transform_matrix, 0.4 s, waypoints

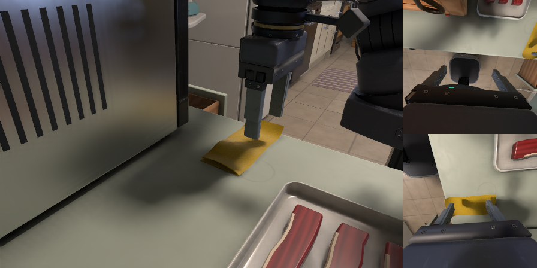R 525 -291 938, 0 0 -100, 100 -1 0, 76. L 444 -45 1054, 0 0 -100, 0 -100 0, 110. Camera 902 -153 1130, -72 -48 -49, -57 82 2
right matrix: 0.006 1.000 -0.003 0.525 1.000 -0.006 0.001 -0.291 0.001 -0.003 -1.000 0.938; gripper: 0.076
left matrix: 1.000 0.001 -0.002 0.444 0.001 -1.000 0.002 -0.045 -0.002 -0.002 -1.000 1.054; gripper: 0.110

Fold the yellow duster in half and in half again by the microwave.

right matrix: 0.023 1.000 -0.004 0.529 1.000 -0.023 0.002 -0.292 0.002 -0.004 -1.000 0.906; gripper: 0.080
left matrix: 1.000 0.001 -0.001 0.444 0.001 -1.000 0.001 -0.045 -0.001 -0.001 -1.000 1.054
